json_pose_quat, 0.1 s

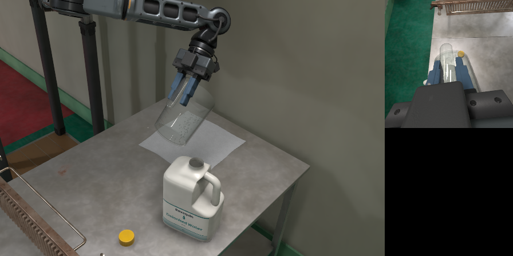R 911 -48 1140, 13 -71 -69, -98 -18 0, 26. Camera 1514 -700 1736, -51 60 -61, 74 67 5
{"arm": {"position": [0.911, -0.048, 1.140], "rotation": [0.253, 0.707, -0.587, 0.303], "gripper": 0.026}}

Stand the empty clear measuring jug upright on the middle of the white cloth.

{"arm": {"position": [0.887, -0.026, 1.113], "rotation": [0.203, 0.728, -0.610, 0.239], "gripper": 0.000}}
